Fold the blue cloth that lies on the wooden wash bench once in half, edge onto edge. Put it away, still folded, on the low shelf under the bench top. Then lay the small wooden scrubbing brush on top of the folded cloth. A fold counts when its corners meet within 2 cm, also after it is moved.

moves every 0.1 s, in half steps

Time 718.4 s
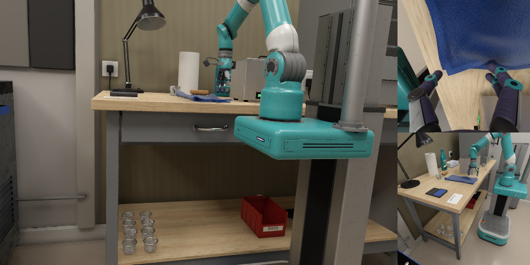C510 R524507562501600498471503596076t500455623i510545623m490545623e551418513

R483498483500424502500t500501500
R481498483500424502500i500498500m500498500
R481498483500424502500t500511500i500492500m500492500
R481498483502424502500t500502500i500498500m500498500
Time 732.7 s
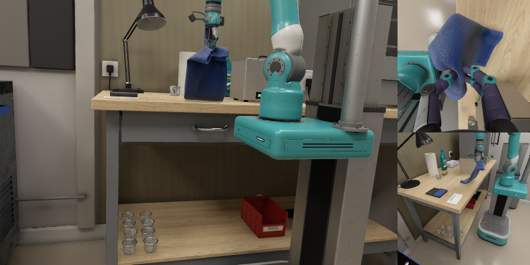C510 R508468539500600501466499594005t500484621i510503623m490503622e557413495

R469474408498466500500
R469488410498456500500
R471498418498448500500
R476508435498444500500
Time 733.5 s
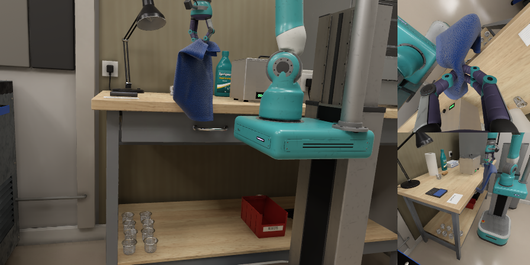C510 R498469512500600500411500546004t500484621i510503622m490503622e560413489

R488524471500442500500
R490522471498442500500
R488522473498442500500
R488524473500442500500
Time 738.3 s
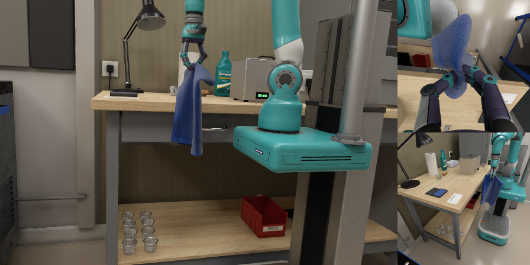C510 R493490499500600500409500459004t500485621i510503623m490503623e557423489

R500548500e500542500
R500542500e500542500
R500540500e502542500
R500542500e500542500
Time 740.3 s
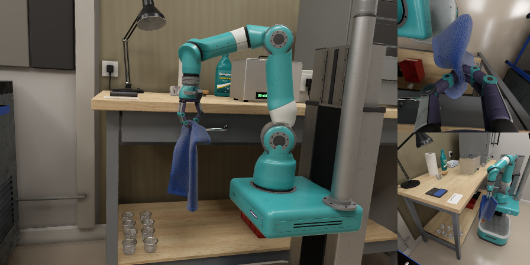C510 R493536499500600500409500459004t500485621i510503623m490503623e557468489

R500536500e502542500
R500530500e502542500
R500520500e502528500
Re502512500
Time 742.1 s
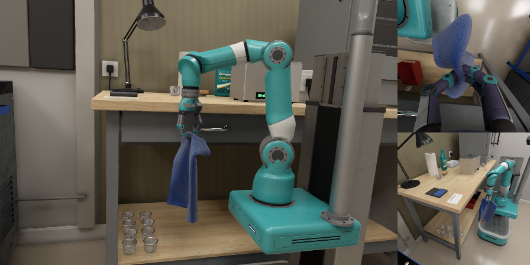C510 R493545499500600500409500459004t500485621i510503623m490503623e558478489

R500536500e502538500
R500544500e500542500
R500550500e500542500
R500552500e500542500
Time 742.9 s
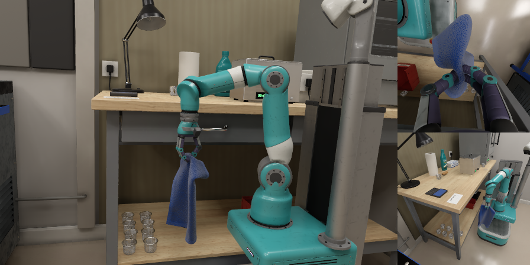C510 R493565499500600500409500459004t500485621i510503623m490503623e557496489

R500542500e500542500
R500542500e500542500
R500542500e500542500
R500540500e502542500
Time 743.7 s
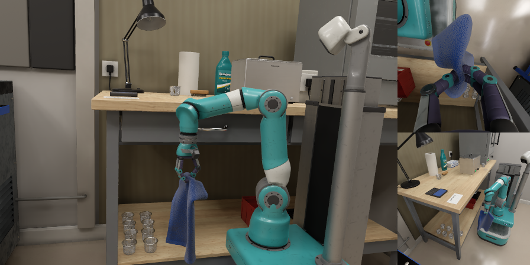C510 R493583499500600500409500459004t500485621i510503623m490503623e557514489

R500542500e500542500
R500542500e500542500
R500540500e500542500
R500542498e500542500
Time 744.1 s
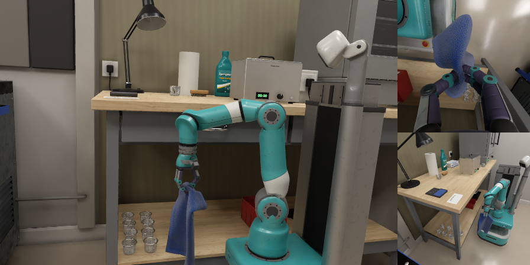C510 R493592499500600500409500459004t500485621i510503623m490503623e557523489

R498540500e500542500
R500542500e500542500
R500542500e502542500
R500540500e502542500
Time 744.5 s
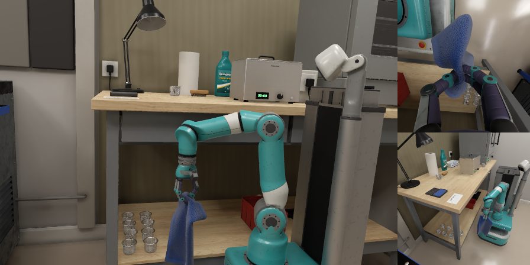C510 R493601499500600500409500459004t500485621i510503623m490503623e557532489

R500534500e502542500
R500526500e502538500
R500518500e502526500
hold
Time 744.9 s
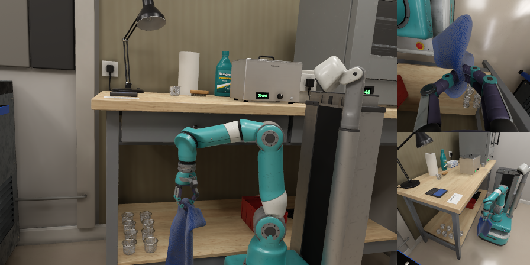C510 R493606499500600500409500459004t500485621i510503623m490503623e558540489

hold
hold
hold
hold
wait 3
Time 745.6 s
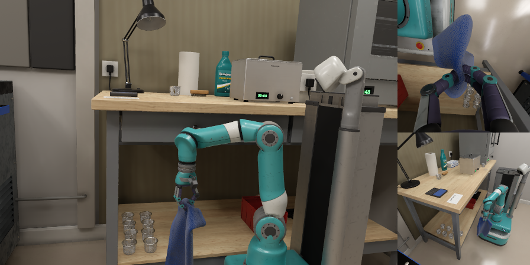C510 R493606499500600500409500459004t500485621i510503623m490503623e558540489

R499506510502484500500
R495510524504468502500
R494516536506452500500
R497520544510442499500
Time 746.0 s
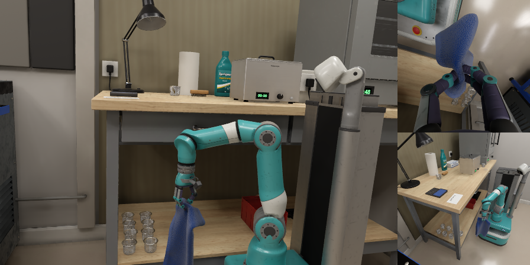C510 R492609505500600503423502437004t500485621i510503623m490503623e556540490

R497522546510436497500
R499520548510434497500
R499520548510434495500
R501520546510436493500
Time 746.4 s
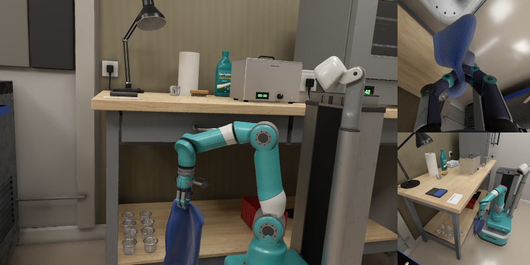C510 R492613515499600510461509408004t500485621i510503623m490503623e554540491

R503520546510436493500
R505520548510434491500
R505524552511436489500
R505530558515442489500
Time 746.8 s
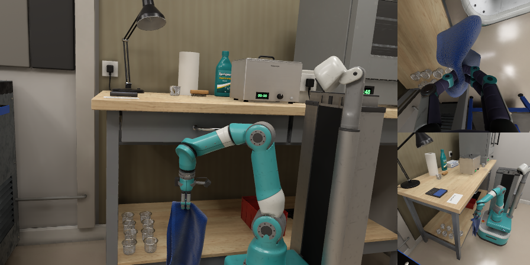C510 R493618526500599517507517402004t500485621i510503623m490503623e552541493

R504536568524458493500
R501542578532474496500
R499544582538490498500
R499544582538500500500
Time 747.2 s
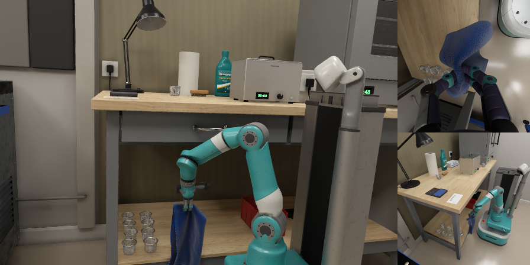C510 R494627543500592539524537410004t500484621i510502622m490502622e547542496

R493546579534502502500
R486550577530500502500
R482552575526498502500
R480554575522498503500
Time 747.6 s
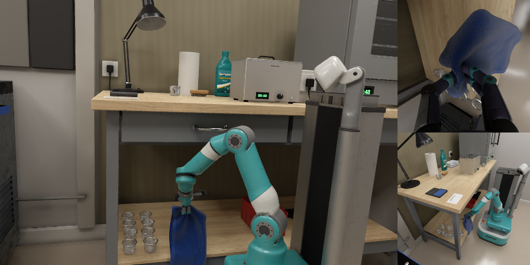C510 R491638560499583556525554420004t500484621i510502622m490502622e537547503

R480556575520500503500
R478554575518500503500
R478550575518500503500
R478548577516502503500
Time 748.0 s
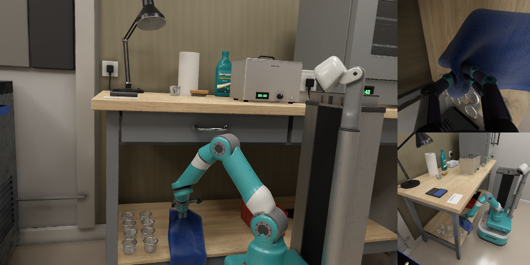C510 R487649577498576565524564427004t500484622i510502622m490502622e526556514

R476542578512502503500
R477536580506500506500
R479526581500498508500
R481518581494496508500
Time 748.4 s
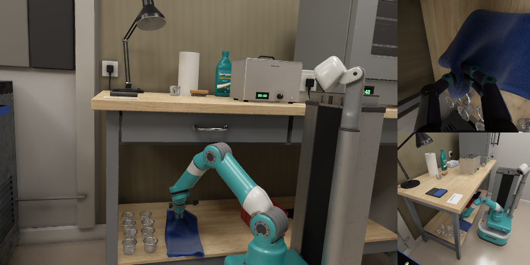C510 R483657594495574567523566428004t500484622i510502622m490502622e520566524

R481512579492496508500
R480508577490498509500
R482508571488498509500
R482506565488496509500
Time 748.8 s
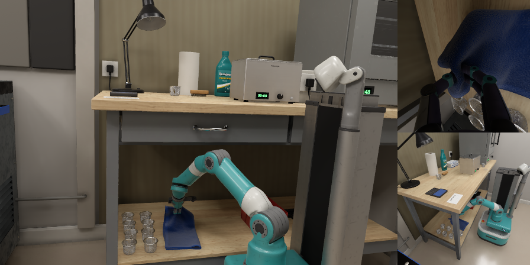C510 R479659609490579560521561423004t500484622i510502622m490502622e521575534

R484506565490496507500
R484508567490498507500
R484510567488498507500
R484508561490496507500
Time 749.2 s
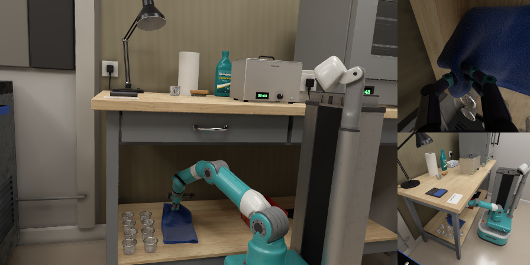C510 R476661623485584553519555419004t500484621i510502622m490502622e521588543

R487512545492496506500
R491518525494496504500
R498524502
R505530482
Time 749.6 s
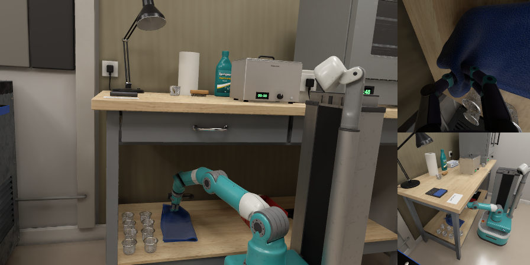C510 R475666627482585550519552417004t500484621i510502622m490502623e522600547

R506532472
R506532470
R506528474
R507524480
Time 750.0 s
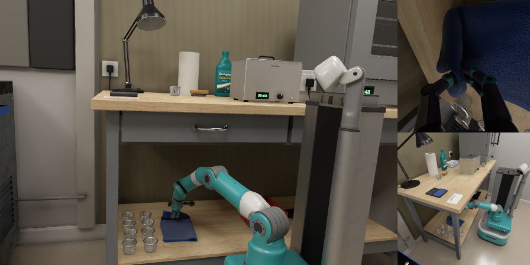C510 R476672621482585550519553417004t500484621i510502622m490502623e521594546

R505516486
R501510490
R502506494
hold
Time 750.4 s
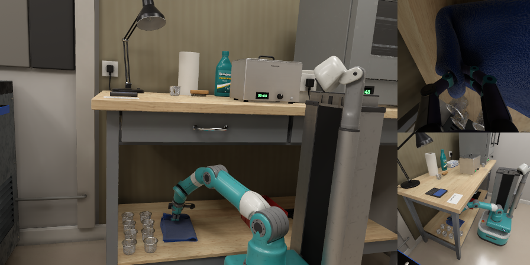C510 R477674619482585550520553417004t500484621i510502622m490502623e521593545

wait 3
Rt500518492i500489494m500488493
Rt500506497i500504499m500503498
Rt500492500i500521501m500520500
Rt500486501i500526501m500525501
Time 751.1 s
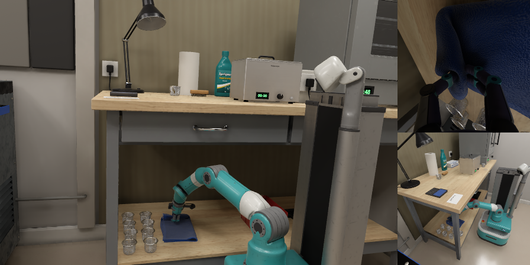C510 R477674619482585550519553417016t500482621i510512623m490512622e521593545

Rt500484501i500525500m500525500
Rt500490501i500514500m500514500
Rt500497500i500505500m500505500
hold
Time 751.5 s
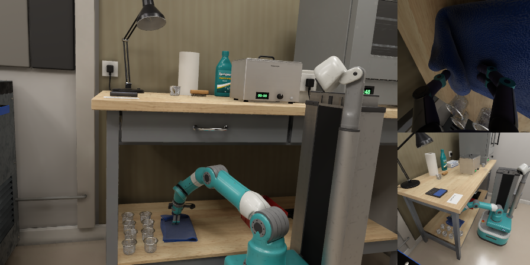C510 R477674619482585550519553417045t500470622i510529623m490529623e521593545

R502488494m500499500
R503466486
R502446474496510504500
R502440460491526511500
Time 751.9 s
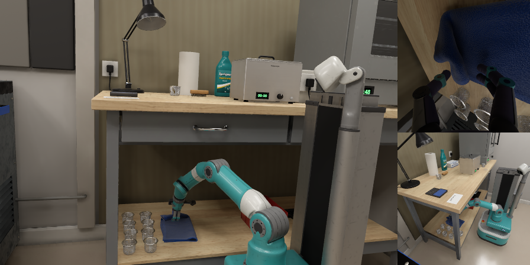C510 R477666615483585549514552415045t500470622i510529623m490529623e522587543

R497454452487544519500i500499500
R491480452483560523500
R487498457479568525500
R490504459482572527500
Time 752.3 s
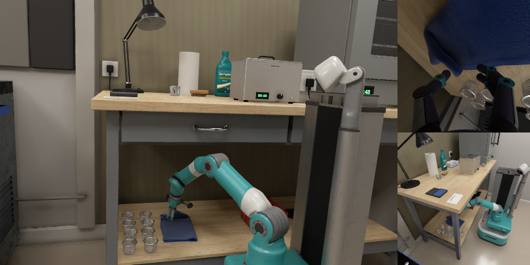C510 R475662605488589545467539414045t500470622i510529623m490529623e521579537

R491504456483574525500
R495504454485574525500
R503508452485574525500
R513514445485574525500
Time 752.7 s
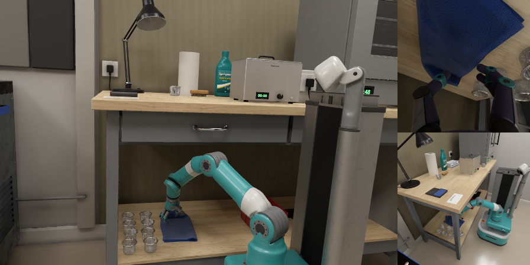C510 R475664595495591540421521443045t500470622i510529623m490529623e518577533

R528520436485572525500
R544526425484570527500
R548526425483562525500
R544522433485550519500
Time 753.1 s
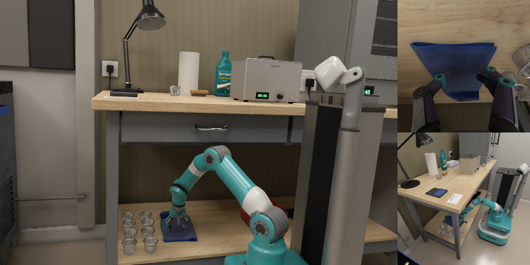C510 R484669579495595532401500485045t500470622i510529623m490529623e521570529

R537516448487538515500
R528510462491528511500
R517506477494518504500
R505504490
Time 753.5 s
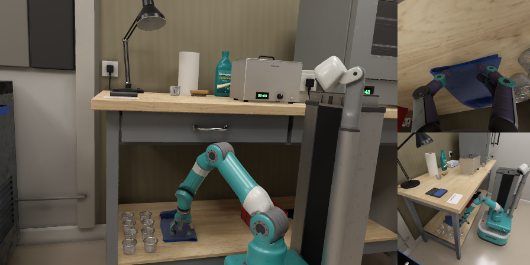C510 R489671572495596528400493503045t500470622i510529623m490529623e523566527

hold
R500500500
hold
R498502508
R497504520
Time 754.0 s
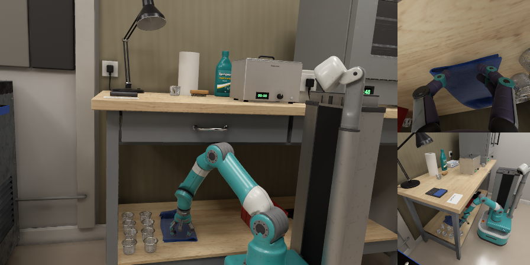C510 R489671573495596528400493503045t500470622i510529623m490529623e523567527

R496508534500500498500
R495512546
R495516544500500498500
R496520528
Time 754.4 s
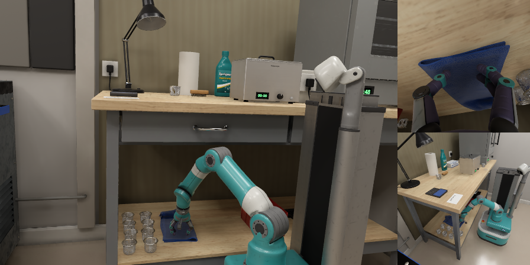C510 R488674581496596527400495504045t500470622i510529623m490529623e522572532

R499520512
R500516504
R500512502
R500508500
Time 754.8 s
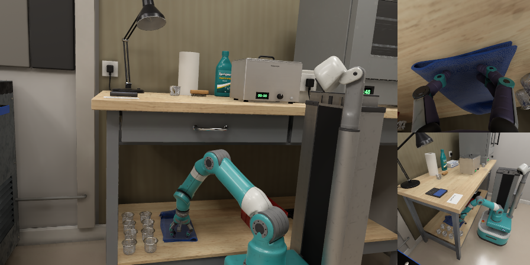C510 R488678582496596528400495503044t500470622i510529623m490529623e521575534

R500504500
hold
R500502500
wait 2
R501502490i500501500
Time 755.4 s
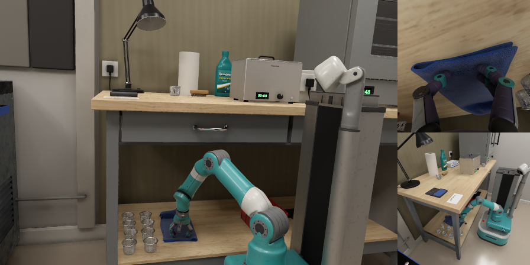C510 R488678582496596528400495504044t500470622i510528623m490529623e521575534

R505502480
R508500469
R510502461t500500501
R510502459
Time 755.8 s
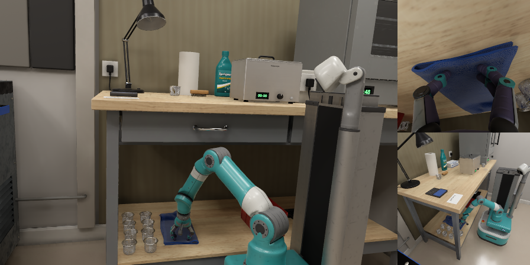C510 R489678575496596528400495503044t500471622i510529623m490529623e521572531

R512502459
R510500463
R508502469
R507502478t500499500i500500501
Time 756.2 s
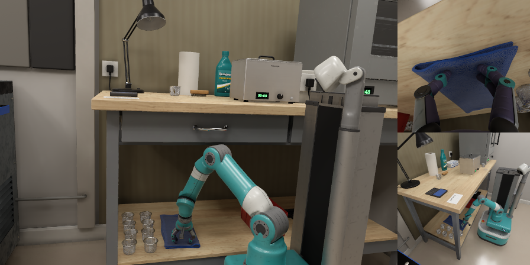C510 R491678568496596528400495503044t500471623i510529623m490529623e521569528

R505502486
R502502492i500499501
Rt500498500i500499500
hold
hold
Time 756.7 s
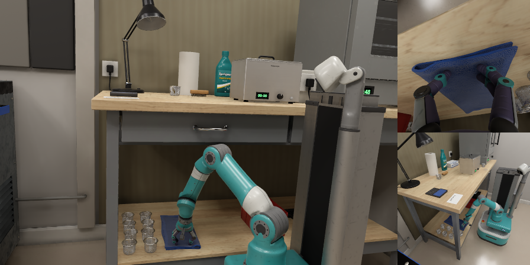C510 R492678567496596528400495504044t500471622i510529624m490529623e520568527

R500476498500500502500
R500450492
R490430473
R477422449502500500500t500501500
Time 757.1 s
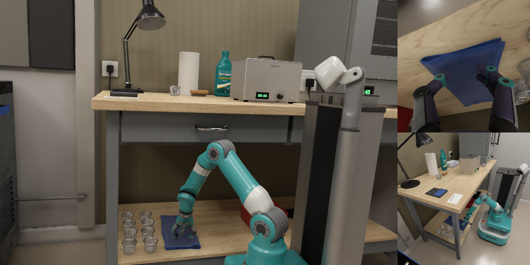C510 R491669564495596528400494503045t500470622i510529623m490529623e524562522

R472424432502502500500
R473430421502504498500
R479434417502504498500
R485434415502502498500
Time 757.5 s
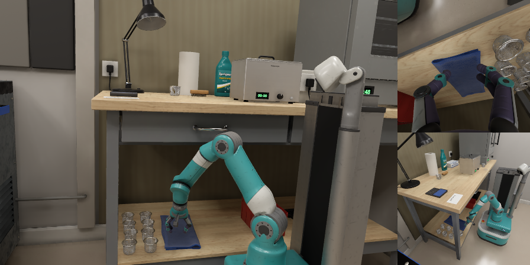C510 R485653548496595530400494505044t500470623i510529623m490529623e528552508

R493434412502502498500
R499436412502504498500
R507438409502506500500
R515440411502506500500
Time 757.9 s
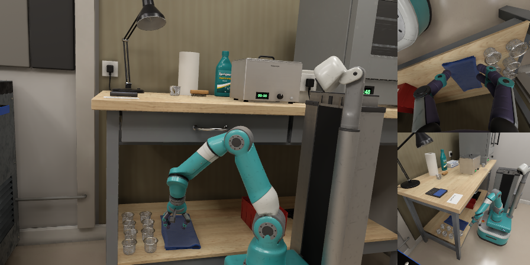C510 R485639529497594533400495508044t500471623i510529623m490529623e537546496

R523440413502504500500
R529442414500504502500
R530450426500506502500
R529462442
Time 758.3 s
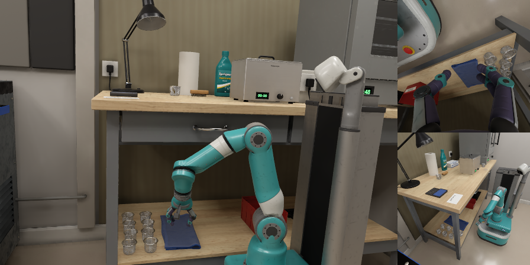C510 R490627511497594534401493511044t500471623i510529623m490529623e549541489

R523474457500504500500
R518482471
R509490485
hold
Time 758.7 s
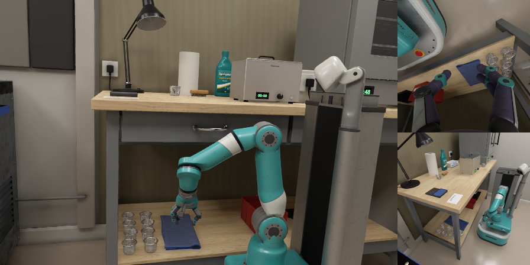C510 R494623504497594535401493512044t500471623i510529623m490529623e555540488

hold
hold
Rt500492500i500508500m500508501
Rt500483500i500517500m500516501
Rt500476500i500524500m500524500
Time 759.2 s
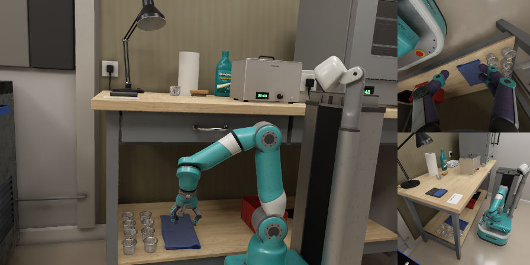C510 R494623504498594534401493512057t500464623i510535624m490535624e555540488

Rt500473499i500527499m500527499
Rt500482500i500517500m500517500
Ri500511499m500511499
Rt500496499
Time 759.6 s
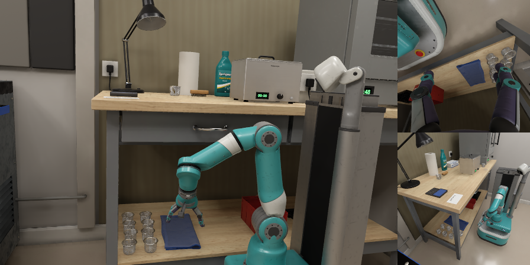C510 R494623504498594534401493512106t500438623i510561624m490561624e555540488

hold
hold
Rt500499500
hold
hold
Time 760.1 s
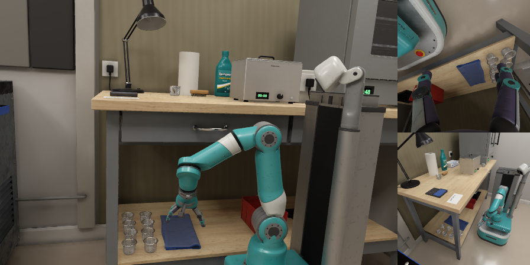C510 R494623504498594534401493512106t500436622i510563623m490562623e555540488

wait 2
R500494500
R500488500e502486500
R500480500e500476500
R500474500e498470500
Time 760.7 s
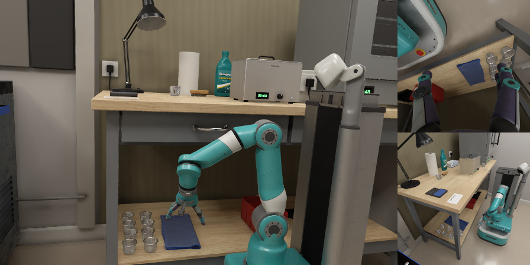C510 R494620504498594534401493512106t500436622i510563623m490562623e555538488

R500468500e500468500
R500462500e500462500
R500456500e502458500
R500452500e504458500
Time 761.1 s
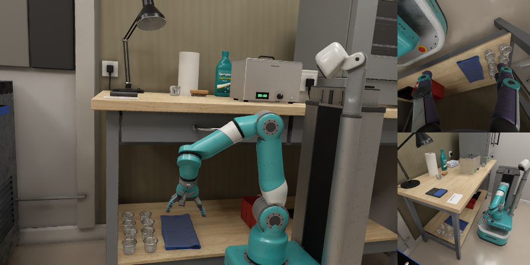C510 R494612504498594534401493513106t500436622i510563623m490562623e555530488

R500452500e504458500
R500454500e502458500
R500456500e502458500
R500458500e500458500
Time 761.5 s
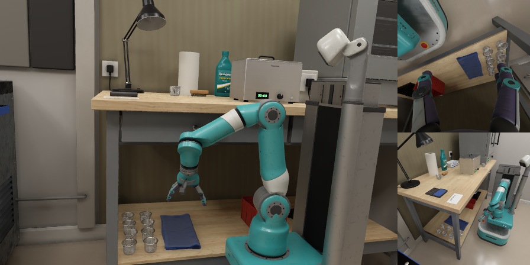C510 R494602504498594534401493512106t500436622i510563623m490562623e555521488

R500458500e500458500
R500458500e500458500
R500460500e500458500
R500460500e500458500
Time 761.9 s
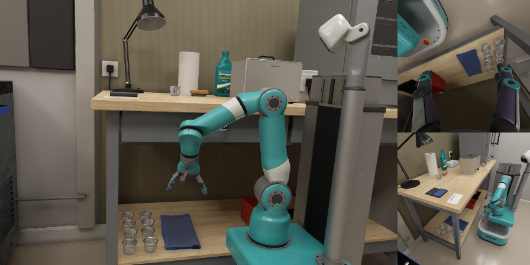C510 R494593504498594534401493512106t500436622i510563623m490562623e555512488

R500458500e500458500
R500458500e500458500
R498460500e500458500
R500458500e500458500
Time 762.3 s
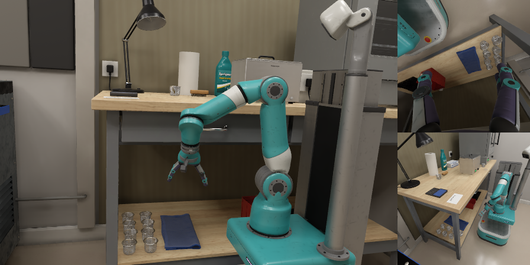C510 R494584504498594534401493512106t500436622i510563623m490562623e555503488

R500458500e500458500
R500460500e500458500
R500462500e500458500
R500456502e502458500
